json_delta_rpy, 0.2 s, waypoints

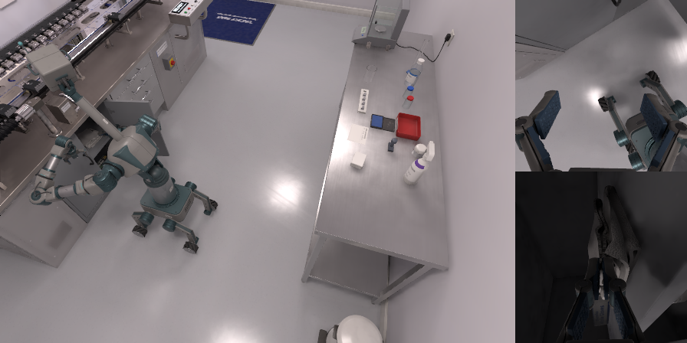R 760 -339 450, 95 28 -14, -13 -4 -99, 3. L 481 85 746, 25 -15 -96, -52 -85 0, 94. Base. Camera -957 840 2213, 18 -56 -81, -95 -30 0

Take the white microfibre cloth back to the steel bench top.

{"right": {"position": {"x": 12.9, "y": 14.6, "z": 33.6}, "rotation": {"roll": 0.4, "pitch": -0.9, "yaw": 0.0}, "grip": 0.00}, "left": {"position": {"x": 0.1, "y": -0.2, "z": 0.0}}}
